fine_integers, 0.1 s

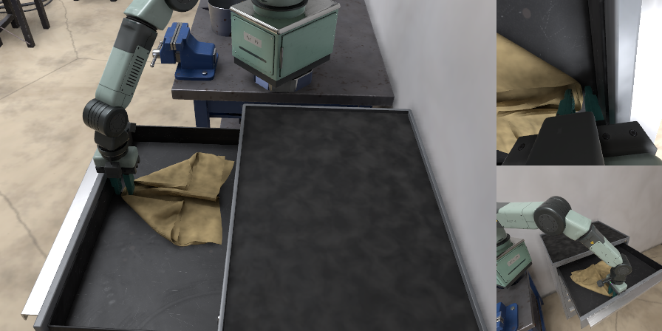R 76 -641 21, 0 0 -100, -70 -71 0, 21. Camera 885 -938 850, -55 48 -68, 67 75 0
7639,-64094,2097,-29069,11900,-50,2134

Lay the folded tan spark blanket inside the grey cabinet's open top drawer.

7640,-64093,2497,-29061,11920,-49,2021
